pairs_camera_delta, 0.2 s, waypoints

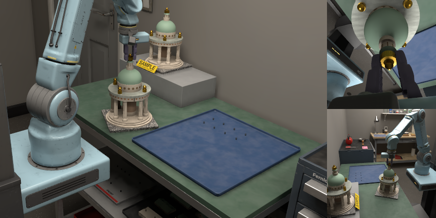R -133 -193 1526, -5 91 41, 90 -14 42, 19. Camera 729, 5 -91 -42

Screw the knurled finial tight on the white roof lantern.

position x=+0 y=-3 z=+4 rotation rx=-1.3 ry=+23.6 rz=+10.8 grip=-6
